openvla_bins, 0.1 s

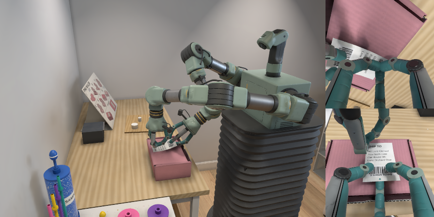R 48 149 1136, -76 63 16, 19 -2 98, 27, tips 0 -22 147, 18 11 147, -19 11 146. L -26 169 1097, 1 93 38, -33 36 -87, 0, tips 0 7 132, 5 -2 133, -5 -2 133. Base. Camera 677, -1 -93 -38

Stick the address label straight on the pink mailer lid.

128 128 128 128 128 128 49 128 128 128 128 128 128 128 128 128 128 133 135 128 128 128 33 128 128 128 128 128 128 128 128 128 128 128 128
